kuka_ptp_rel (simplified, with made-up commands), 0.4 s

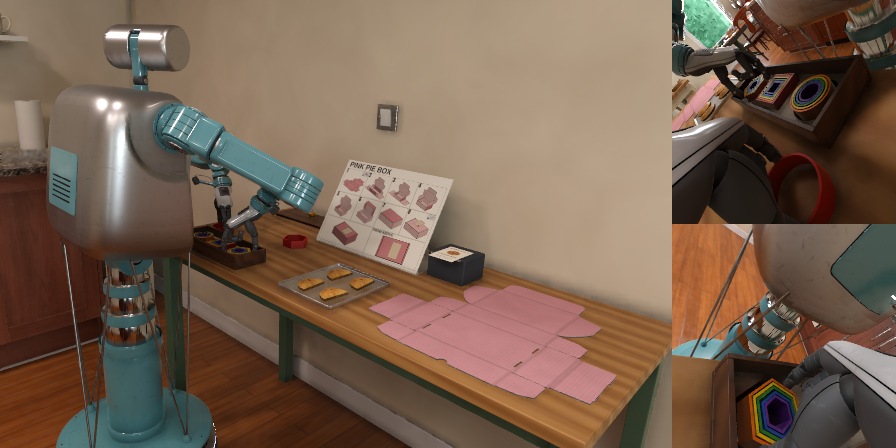R joints 61 49 -82 117 95 -72 -78, 284 -143 35, 1 0 -100, -75 66 0, 47, tips 15 5 124, 16 89 125, 7 44 67. L joints 72 42 -90 99 102 -56 -66, 398 114 28, 0 0 -100, 34 94 0, 47, tips 15 -4 125, 15 -88 125, 6 -44 71. Torso joints 290. Base. Camera -602 -1400 562, 69 67 -28, 71 -71 4

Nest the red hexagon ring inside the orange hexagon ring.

R: PTP_REL {A1 5.18, A2 -0.68, A3 2.57, A4 -2.81, A5 5.36, A6 -2.08, A7 2.43}
R: GRIP(47.4)
R: SET_middle({middle_x 0.0, middle_y 0.6, middle_z 3.5})
L: PTP_REL {A1 4.20, A2 0.60, A3 1.27, A4 8.67, A5 0.84, A6 -5.09, A7 3.60}
L: GRIP(32.2)
L: SET_middle({middle_x 0.0, middle_y -0.1, middle_z -2.9})
